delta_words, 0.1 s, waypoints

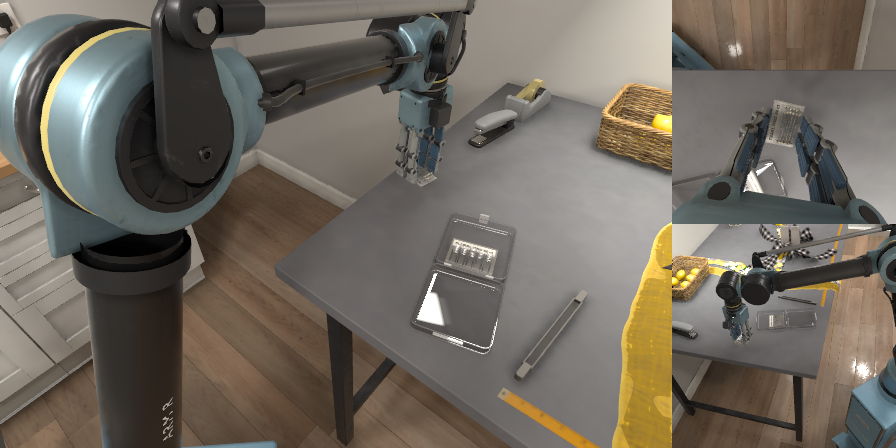R 146 479 683, 0 100 0, 82 0 58, 43. Camera 550, -2 68 73, 100 3 0

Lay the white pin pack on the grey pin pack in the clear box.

R right 9 up 2 near 20 cw 1 close 10
